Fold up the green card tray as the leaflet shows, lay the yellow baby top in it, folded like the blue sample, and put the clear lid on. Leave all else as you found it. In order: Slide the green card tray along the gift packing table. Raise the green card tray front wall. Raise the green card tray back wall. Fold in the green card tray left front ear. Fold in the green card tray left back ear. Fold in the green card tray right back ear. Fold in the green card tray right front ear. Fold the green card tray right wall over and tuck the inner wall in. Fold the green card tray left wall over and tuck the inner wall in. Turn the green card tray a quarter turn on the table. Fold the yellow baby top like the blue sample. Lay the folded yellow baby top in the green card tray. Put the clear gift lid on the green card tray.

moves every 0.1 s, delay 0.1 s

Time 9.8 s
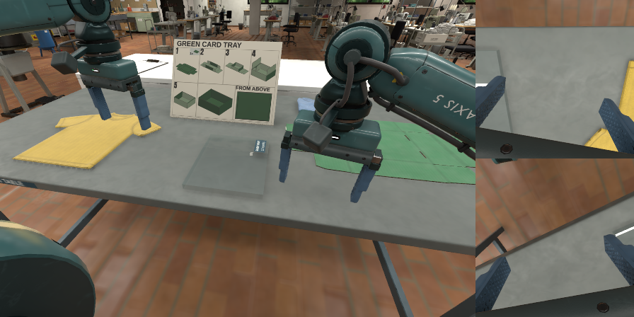C536 R534563322499600501409499542110e590535279 L436552361501600501409501542110e392506302 E524536

hold
R509498493e511495493
R523496483e525486483
R532494476e534480474
R533493475e535478469
R532492475e531477467
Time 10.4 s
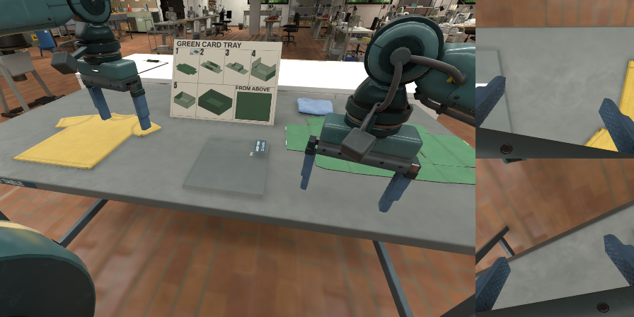C536 R545561314500600502409499542110e603527269 L436552361501600501409501542110e392506302 E524536

R532490474e529475463
R533490473e527479461
R533491473e524489463
R533492474e522498465
R534492475e521503465
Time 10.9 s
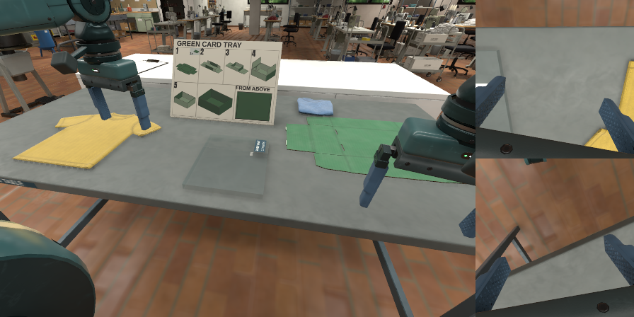C536 R561556300499600502409499542110e615519253 L436552361501600501409501542110e392506302 E524536

R533493475e519505465
R533493474e516502463
R532492474e513497460
R533492474e511498459
R532492475
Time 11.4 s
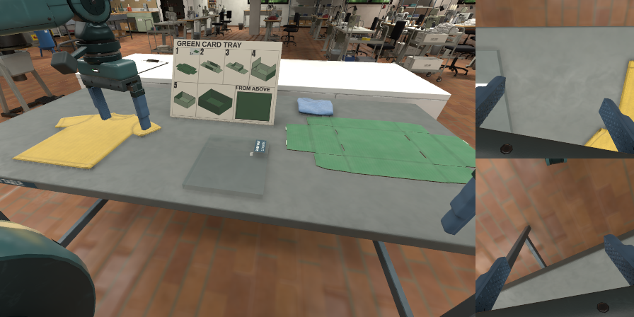C536 R579552286499600502409499542110e624520232 L436552361501600501409501542110e392506302 E524536

R531492476
R531492475
R532493473
R532494474
R533493475e500507466
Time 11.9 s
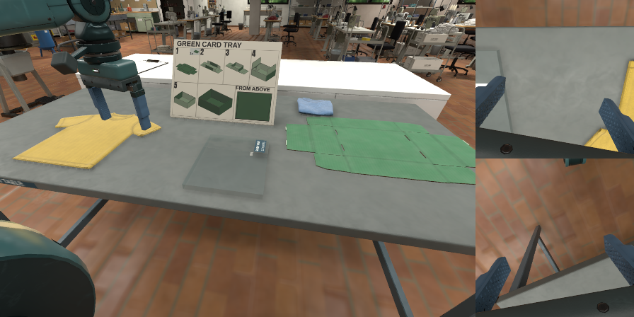C536 R596548272499600501409499542110e628525212 L436552361501600501409501542110e392506302 E524536

R524494482e499502473
R511497492
R502500499
hold
hold
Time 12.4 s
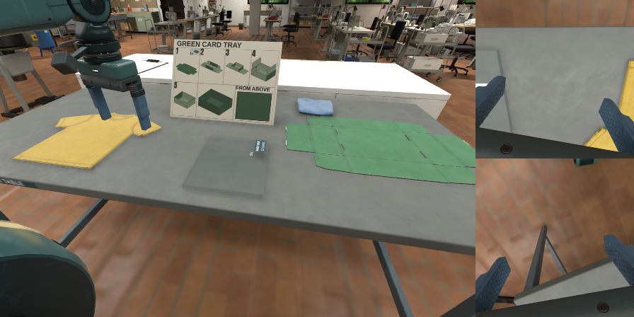C536 R604546266499600501409499542110e627526202 L436552361501600501409501542110e392506302 E524536

E490498
E465495
E433490
E408486
E402485
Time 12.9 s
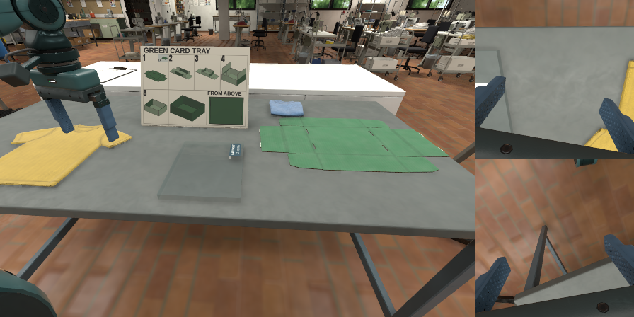C534 R596547283499600501403499526110e630527224 L415552349501600501403501526110e381506283 E514535

E417487
E448492
hold
hold
hold
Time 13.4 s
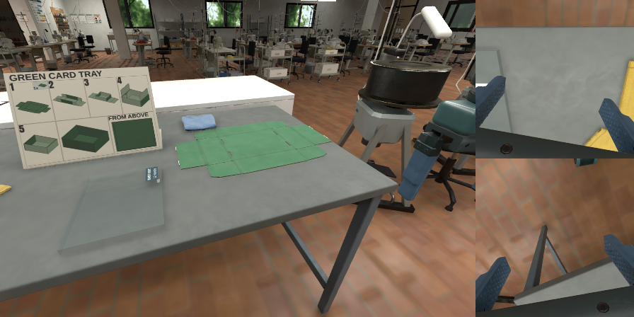C531 R573548313499600501400499492110e625528269 L380553314500600502400501492110e371507240 E495532

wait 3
E498503
E491521
E480551
E467585
E459607
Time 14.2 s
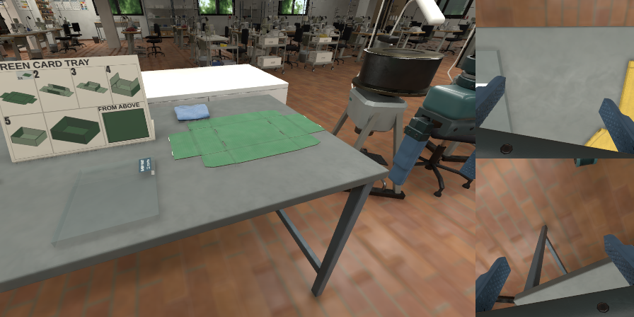C536 R570546317499600501401499488110e623526274 L377552310500600502401501488110e370506236 E493536

E457612
E462597
E474566
hold
hold
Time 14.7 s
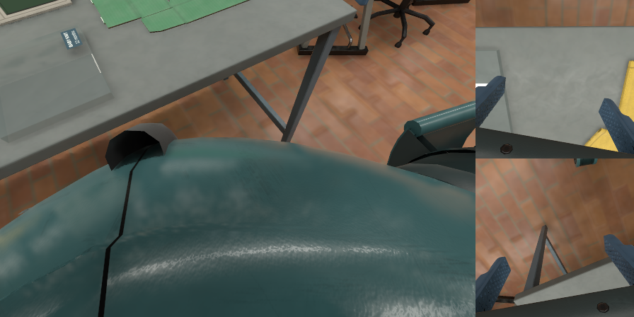C566 R551539337499600500405499469110e612518307 L364544292500600502405501468110e372498219 E481566

hold
hold
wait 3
B502498501
B505494504
B509489507
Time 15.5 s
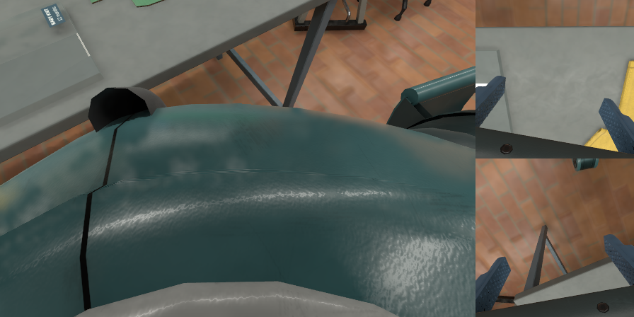C569 R549538339499600501406499467110e611518311 L363543291500600502406501467110e373497218 E480569

B513483511
B517479514
B521474516
B523471518
B525469520
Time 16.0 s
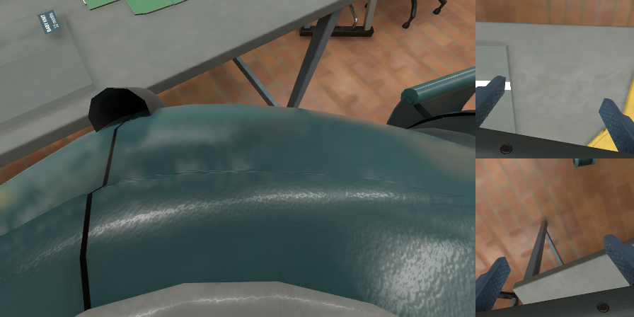C569 R549538339499600501406499467110e612518312 L363543291500600502406501467110e374497218 E480569

B528466523
B530465523
B530464523
B530463524
B529464524
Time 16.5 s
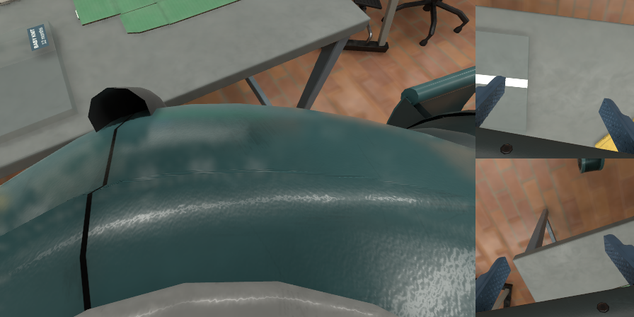C569 R549538339499600500406499467110e612518313 L363543291500600502406501467110e374497218 E480569

B527466522
B526468521
B524471519
B521475516
B518478514
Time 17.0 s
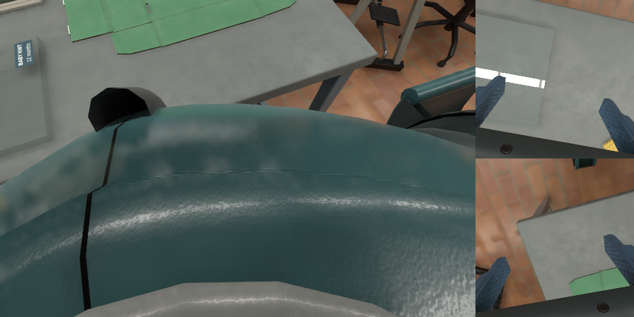C569 R549538339499600500406499467110e611518312 L363543291500600502406501467110e373497218 E480569

B514482512
B510487508
B506492505
hold
hold
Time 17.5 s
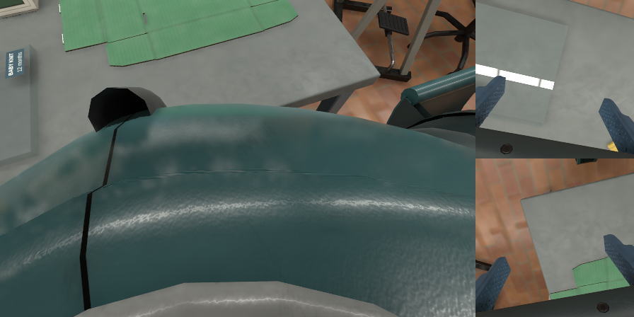C569 R549538339499600500406499467110e611518310 L363543291500600502406501467110e372497217 E480569

hold
hold
hold
R500499500 L500499500
R500495500e500496500 L500496500e500496500
R500489500e500489500 L500489500e500489500
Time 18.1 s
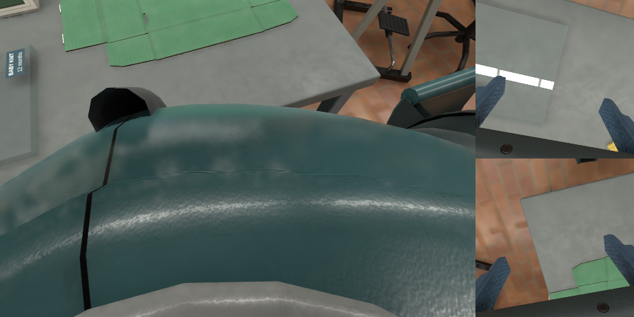C569 R549538339499600500406499467110e611518310 L363543291500600502406501467110e372497217 E480569

R500482500e500482500 L500481500e500482500
R500476500e499478501 L500476500e501478500
R500474500e499478501 L500475500e501477501
R500477500e499479501 L500477500e500478500
R500479500e500479500 L500479500e500479500
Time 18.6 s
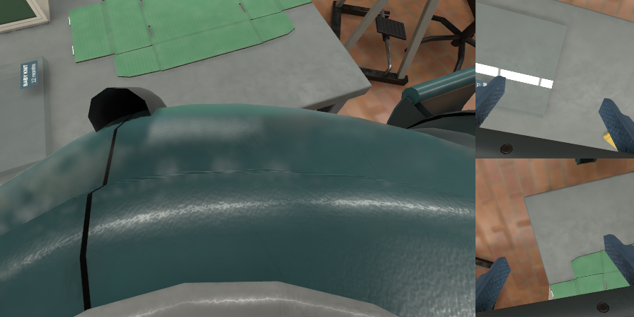C569 R549536339499600501406499467110e610517310 L363541291500600502406501467110e373496217 E480569

R500480500e500479499 L500480500e500480500
R500481500e500480500 L500480500e500480500
R500480500e500480500 L500480500e500479500
R500480500e500480500 L500481500e500480500
R500481500e500480500 L500481500e500481500
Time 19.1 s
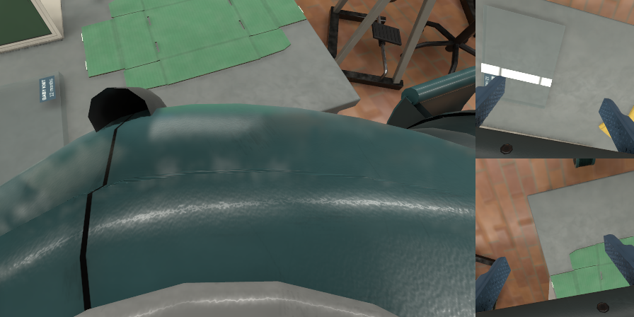C569 R549536339499600500406499467110e610517310 L363541291500600502406501467110e373496217 E480569

R500481500e500480500 L500481500e500481500
R500485500e501482499 L500485500e499483500
R500492500e502488498 L500492500e498488499
hold
R500500500
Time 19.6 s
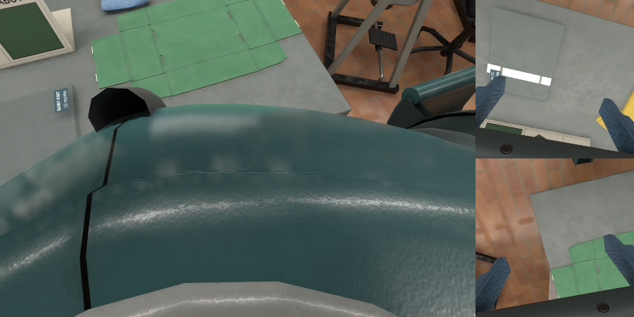C569 R549538339499600500406499467110e611518310 L363543291500600502406501467110e372497217 E480569

hold
hold
hold
E506489
E519464
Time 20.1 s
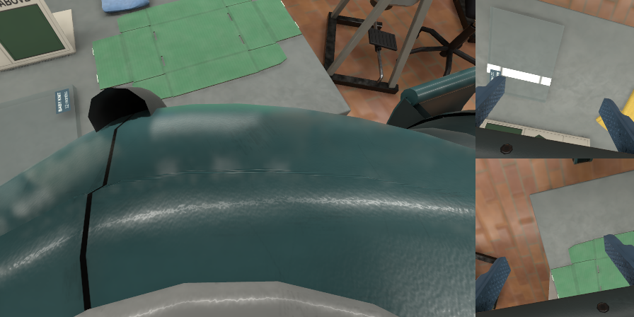C568 R550538339499600500406499467110e611518309 L363544291500600502406501467110e372498218 E480568

E535433
E547411
E549407
E539426
hold
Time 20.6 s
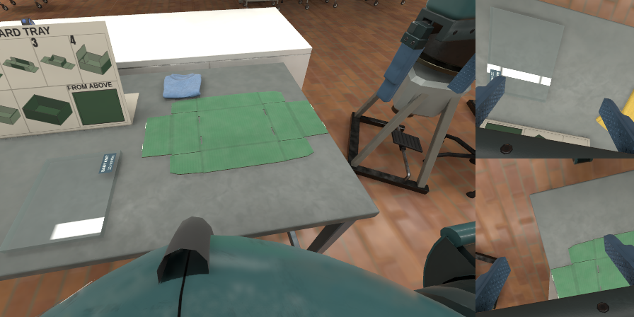C545 R569544319499600501401499488110e623524277 L377549312500600502401501488110e370503238 E492545

hold
hold
hold
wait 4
L499500499
L497502497500499499500
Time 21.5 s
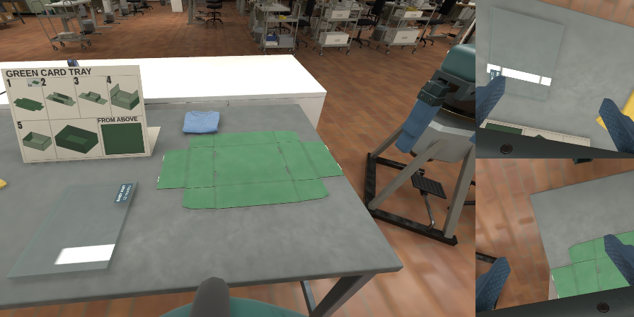C541 R572545315499600501400499491110e625525272 L380550315500600502400501491110e370504241 E494541

L495504495
L494507494501499498500e497506491
L493509492501498497500e496508489
L493511491501498496500e494512487
L493514490501498495500e493515487
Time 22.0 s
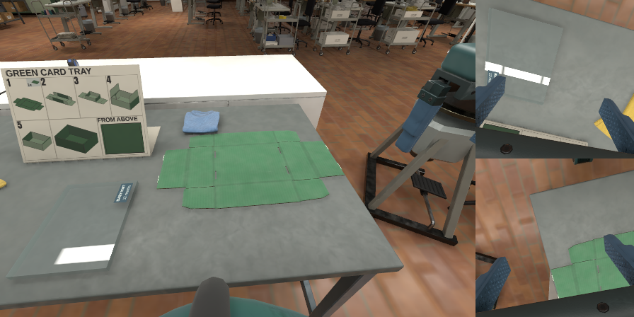C541 R572545315499600501400499491110e625525272 L377553312504600503401505489110e368509237 E494541

L494517490502498495500e493518486
L497520490502499494500e493522486
L501523491502500493500e493525488
L506526493502501492500e493528490
L511527496502503491500e494529494
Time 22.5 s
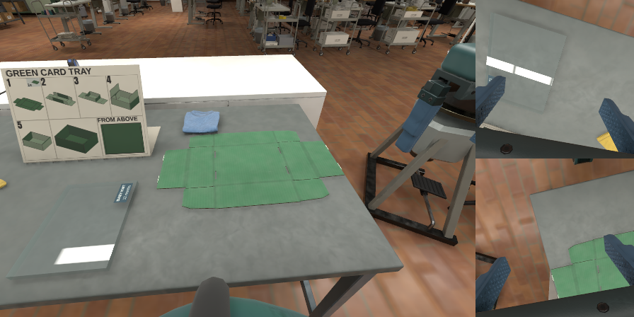C541 R572545315499600501400499491110e625525272 L375562307514599506402515487110e365518231 E494541

L517529500502505490500e495531497
L524529503502506490500e495536502
L531528507503508490500e497536507
Re500501500 L539525511504511490500e499535513
L546523513504513491500e501536519
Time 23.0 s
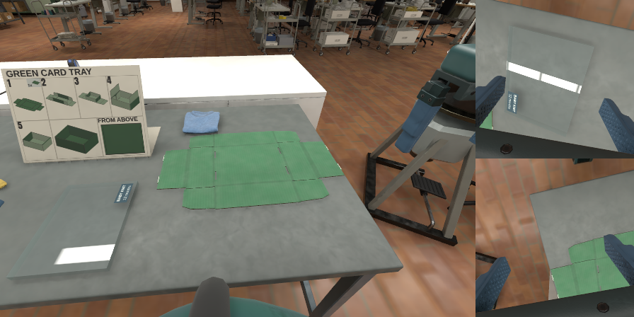C541 R572545315499600501400499491110e625525272 L386578308533594508406533498110e362536230 E494541

L552518516505515491500e503531525
L557515515505517492500e505527529
L561509515505519494500e507524534
L564504513506520495500e509517538
L564500510507521497500e511511540
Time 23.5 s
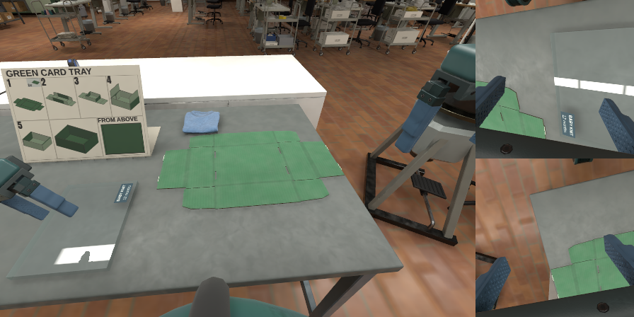C541 R572545315499600501400499491110e625525272 L414587315548588503416546528110e365553245 E494541

L564497506507522499500e513506542
L561495502507523501500e516500544
L557495499507523502500e517494543
L552495495507522504500e517487540
L546496491508522506500e519483538
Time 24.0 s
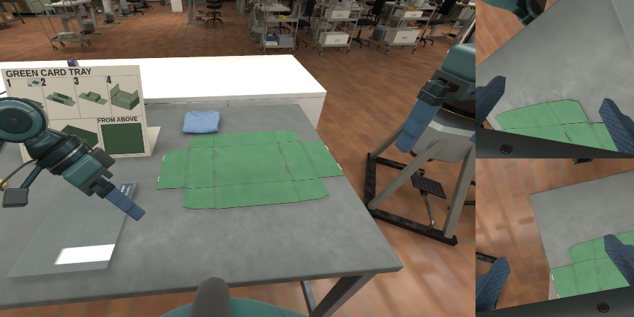C541 R572545315499600501400499491110e625525272 L448586317548587493436540565110e373554268 E494541

L540497489508521507500e519479534
L534498488507520508500e521477532
L527500488507519509500e522474529
L520502489507517510500e520472524
L514502490506515510500e519472519
